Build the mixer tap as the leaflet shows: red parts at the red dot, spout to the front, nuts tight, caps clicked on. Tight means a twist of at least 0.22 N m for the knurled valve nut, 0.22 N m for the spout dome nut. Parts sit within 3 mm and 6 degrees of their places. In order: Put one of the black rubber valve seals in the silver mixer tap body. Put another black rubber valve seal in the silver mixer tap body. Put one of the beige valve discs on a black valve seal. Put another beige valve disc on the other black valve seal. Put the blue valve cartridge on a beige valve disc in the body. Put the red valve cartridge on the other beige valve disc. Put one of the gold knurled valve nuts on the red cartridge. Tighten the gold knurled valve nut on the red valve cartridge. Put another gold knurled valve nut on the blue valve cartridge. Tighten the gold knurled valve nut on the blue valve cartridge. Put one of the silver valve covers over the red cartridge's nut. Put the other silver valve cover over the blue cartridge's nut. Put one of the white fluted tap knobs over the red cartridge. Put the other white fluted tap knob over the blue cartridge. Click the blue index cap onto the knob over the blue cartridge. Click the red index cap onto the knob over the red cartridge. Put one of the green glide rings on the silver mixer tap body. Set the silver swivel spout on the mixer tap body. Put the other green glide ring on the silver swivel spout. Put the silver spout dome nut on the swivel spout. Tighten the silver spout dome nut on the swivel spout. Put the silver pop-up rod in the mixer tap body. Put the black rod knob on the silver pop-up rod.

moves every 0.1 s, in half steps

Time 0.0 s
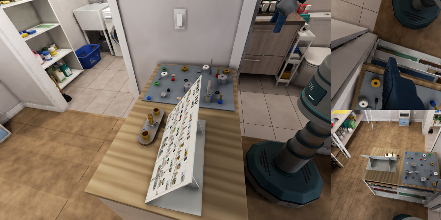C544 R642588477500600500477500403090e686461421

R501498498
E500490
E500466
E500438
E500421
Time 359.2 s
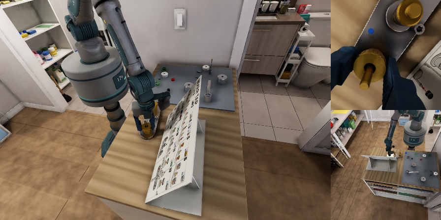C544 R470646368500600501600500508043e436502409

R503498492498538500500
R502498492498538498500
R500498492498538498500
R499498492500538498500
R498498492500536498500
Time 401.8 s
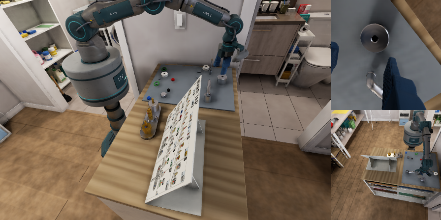C544 R572630449499600500529501404067e481534461

R540518512
R519526506
R504522501
R498514499
R496504501501498498500
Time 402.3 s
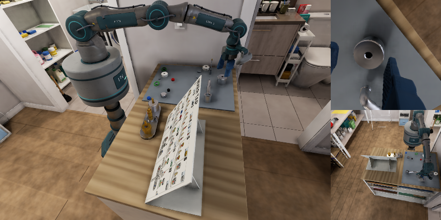C544 R577636451499600500530500405067e484551462

hold
hold
hold
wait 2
R490496499
R488496498
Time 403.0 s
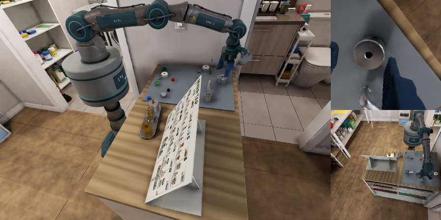C544 R576636450500600500531500405067e484550462

hold
hold
hold
R494504498
R494510500
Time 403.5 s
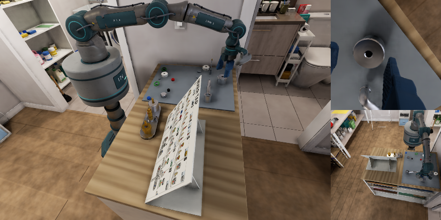C544 R576637450500600500531500405067e484549462

R496520501
R497524501
R496530501501502498500
R496530501
R496528501
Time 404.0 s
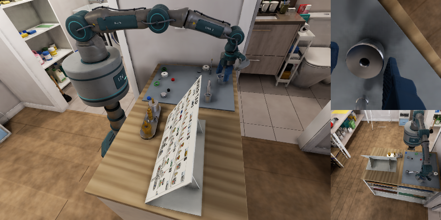C544 R577644450500600500530500405067e484555462

R493528502
R492520504
R492512504
hold
hold
